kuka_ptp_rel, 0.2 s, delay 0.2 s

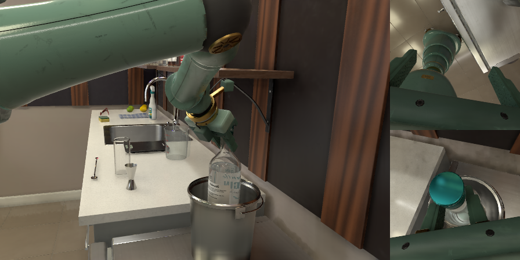R joints -59 136 46 95 74 -57 99, 628 -333 307, 68 -18 -71, -26 -97 0, 30. L joints 124 -6 -88 65 164 -126 119, 406 -80 490, 0 0 -100, 0 -100 0, 110. Torso joints 438. Camera -58 -593 502, 87 44 -21, 46 -89 2

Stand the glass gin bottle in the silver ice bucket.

R: PTP_REL {A1 -2.25, A2 0.39, A3 -0.32, A4 -0.37, A5 -3.12, A6 0.98, A7 2.31}
R: GRIP(0.0)
L: PTP_REL {A1 0.01, A2 -0.06, A3 -0.01, A4 -0.07, A5 0.01, A6 -0.01, A7 0.00}
